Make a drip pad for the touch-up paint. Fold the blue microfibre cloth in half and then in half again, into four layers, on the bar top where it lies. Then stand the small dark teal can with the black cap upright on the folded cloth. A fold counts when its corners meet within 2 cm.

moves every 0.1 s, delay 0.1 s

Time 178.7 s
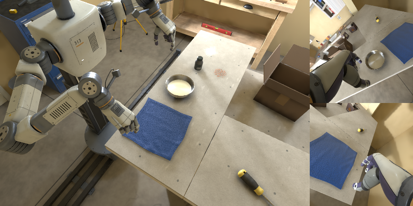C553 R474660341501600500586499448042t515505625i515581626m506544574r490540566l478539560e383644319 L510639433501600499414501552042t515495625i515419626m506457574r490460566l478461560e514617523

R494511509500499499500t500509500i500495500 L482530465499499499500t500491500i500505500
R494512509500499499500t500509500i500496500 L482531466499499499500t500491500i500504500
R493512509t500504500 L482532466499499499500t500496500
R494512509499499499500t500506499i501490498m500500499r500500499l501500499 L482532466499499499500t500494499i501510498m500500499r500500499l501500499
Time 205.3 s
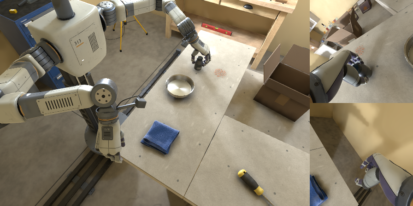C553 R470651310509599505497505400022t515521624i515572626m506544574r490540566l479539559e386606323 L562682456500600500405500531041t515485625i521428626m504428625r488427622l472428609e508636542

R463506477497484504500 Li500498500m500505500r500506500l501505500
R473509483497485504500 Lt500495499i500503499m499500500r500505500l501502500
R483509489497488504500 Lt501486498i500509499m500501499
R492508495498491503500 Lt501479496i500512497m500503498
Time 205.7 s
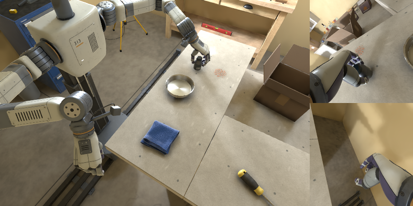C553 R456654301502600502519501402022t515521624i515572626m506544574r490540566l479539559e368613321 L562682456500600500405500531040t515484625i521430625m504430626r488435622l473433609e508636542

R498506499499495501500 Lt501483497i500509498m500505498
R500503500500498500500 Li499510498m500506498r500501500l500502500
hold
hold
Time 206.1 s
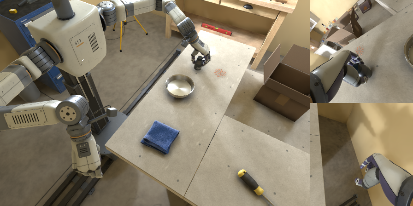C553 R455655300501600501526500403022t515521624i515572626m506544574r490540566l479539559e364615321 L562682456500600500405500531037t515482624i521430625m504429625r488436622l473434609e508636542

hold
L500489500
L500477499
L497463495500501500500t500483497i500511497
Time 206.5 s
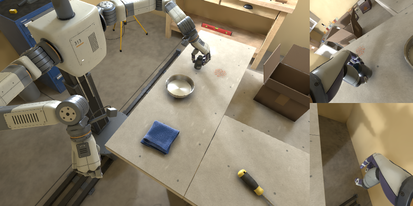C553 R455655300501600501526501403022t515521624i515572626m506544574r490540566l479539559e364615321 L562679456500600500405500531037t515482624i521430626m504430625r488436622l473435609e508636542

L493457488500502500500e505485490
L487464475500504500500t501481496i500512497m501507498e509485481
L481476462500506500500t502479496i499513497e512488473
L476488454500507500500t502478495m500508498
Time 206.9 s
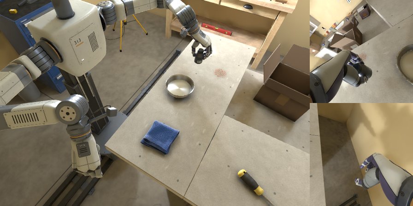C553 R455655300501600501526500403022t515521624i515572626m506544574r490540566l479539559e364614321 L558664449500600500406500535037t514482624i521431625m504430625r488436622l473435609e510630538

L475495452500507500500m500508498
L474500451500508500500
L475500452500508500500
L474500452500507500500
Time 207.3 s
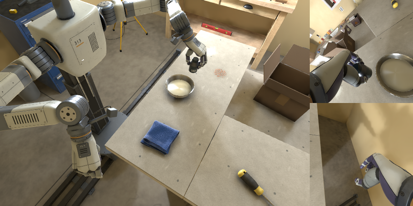C553 R455655300500600501526501403022t515521624i515572626m506544574r490540566l479539559e364615321 L548662428500600500411500545037t515482624i521430626m504429625r488436622l473435609e516628523

L474500452500507500500
L474500451500508500500
L475500452499508500500
L474500452499507500500
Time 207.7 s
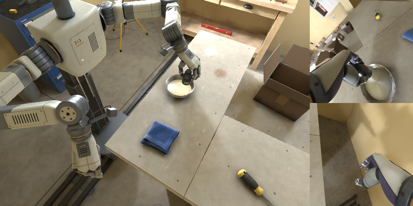C553 R455655300500600501526501403022t515521624i515572626m506544574r490540566l479539559e364615321 L537662407500600501416500555037t515482624i521430626m504429625r488436622l473435609e519628505

L474501452500507500500
L475501453500507500500
L474501452500508500500
L474501451499508500500
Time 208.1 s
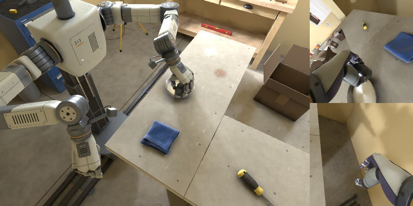C553 R455655300500600501526501403022t515521624i515572626m506544574r490540566l479539559e364615321 L525663383500600501424500565037t515482624i521430626m504429626r488436622l473435609e517627481

L474501452499507500500
L475502453500507500500
L474502453500507500500
L474503452499506499500
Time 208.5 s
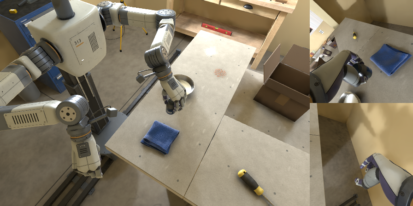C553 R455655300500600501526501403022t515521624i515572626m506544574r490540566l479539559e364615321 L516664365500600501430499572037t515482624i521430626m504429626r488436622l473435609e513626467

L476507454499504499500
L480515462
L485523473
L493524486
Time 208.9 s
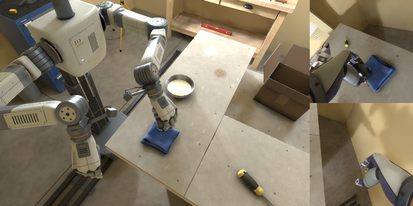C553 R455656300501600501526501403022t515521624i515572626m506544574r490540566l479539559e364615321 L506670346500600501434500575037t515482624i521430626m504429626r488436622l473435609e501629447

L497521495
L499517499t503479496i500515496
L500512500
L500506500
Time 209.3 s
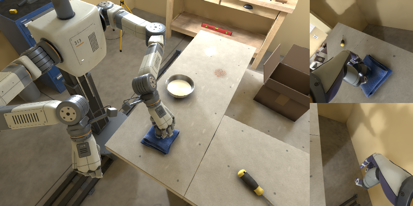C553 R455655300501600501526501403022t515521624i515572626m506544574r490540566l479539559e364615321 L506677344500600500434500575037t515482624i521431626m504430626r488436622l473435609e500632446

hold
hold
hold
Lt501483497i499510497m500506498
Lt500494499i500504499m500502499
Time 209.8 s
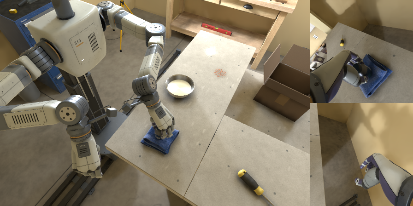C553 R455655300501600501526501403022t515521624i515572626m506544574r490540566l479539559e364615321 L506678344500600500434500575037t515482624i522431626m504430625r488436622l473435609e500633446

Lt500501500i500499500m500499500r500499500l500499500
Lt500503500i500497500m500497500r500496500l500496500
Lt500505500i500495500m500495500r500494500l500494500
Lt500509500i500486500m500488500r500488500l499483501
Lt500506500i500489500m500490500r500489500l500484500
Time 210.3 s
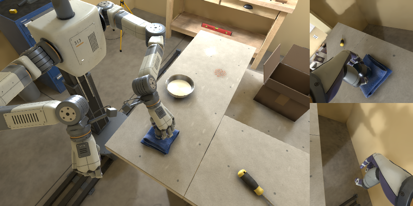C553 R455655300501600501526501403022t515521624i515572626m506544574r490540566l479539559e364615321 L506678344500600500434500575043t515486624i522428626m504427625r488433622l473432609e501633446

Lt500501500i499493500m500494500r500489500
Li499499500r500492500
Ll500498500
L500499500t500503500i500497500m500496500r500494500l500498501
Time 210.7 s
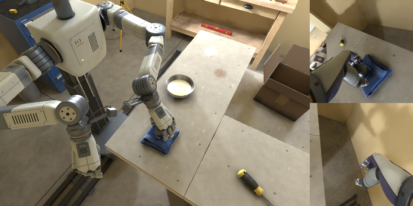C553 R455655300501600501526501403022t515521624i515572626m506544574r490540566l479539559e364615321 L506678344500600500434500575058t515490624i521417626m504417626r488419622l473416609e501633446

L500492500
L500483500l501499500
L500473501l500497499
L500465502l500497499
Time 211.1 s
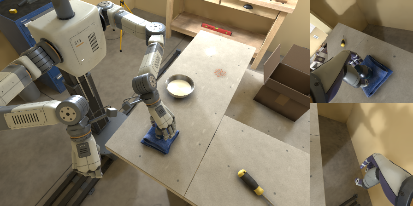C553 R455655300501600501526501403022t515521624i515572626m506544574r490540566l479539559e364615321 L506675344500600500434500575063t515492624i521414626m504414625r488414622l473414610e500631446

L502459508e502470507
L504458515
L507464526
L510475535
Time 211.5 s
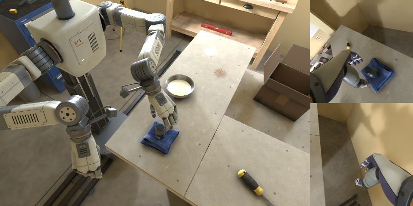C553 R455655300501600501526501403022t515521624i515572626m506544574r490540566l479539559e364615321 L506658347501600500434501575064t515493624i521414626m504414625r488414622l473411609e501620449

L511483537
L510490534
L506495526
L504497517
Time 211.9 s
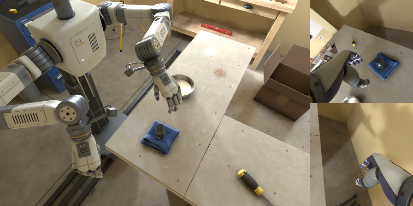C553 R455655300501600501526501403022t515521624i515572626m506544574r490540566l479539559e364615321 L510650363501600499434501575064t515493624i521414626m504414625r488414622l473411609e509616462

L502499508
L501500502
hold
hold
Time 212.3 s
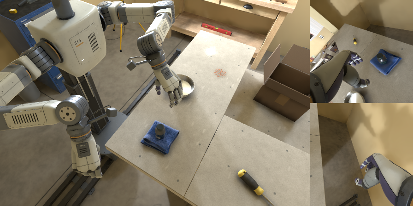C553 R455655300501600501526501403022t515521624i515572626m506544574r490540566l479539559e364615321 L511649367500600500434501575064t515493624i521414626m504414625r488414622l473411609e511616467

hold
hold
hold
hold
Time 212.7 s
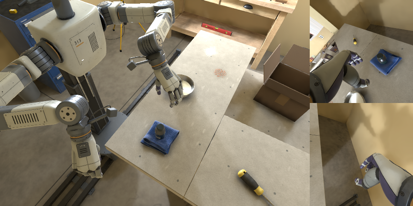C553 R455655300501600501526501403022t515521624i515572626m506544574r490540566l479539559e364615321 L511649367500600500434500575064t515493624i521414626m504414625r488414622l473411609e511616467

hold
hold
hold
hold
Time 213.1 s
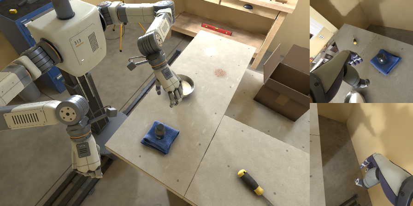C553 R455655300501600501526501403022t515521624i515572626m506544574r490540566l479539559e364615321 L511649367500600500434500575064t515493624i521414626m504414625r488414622l473411609e511616467

done
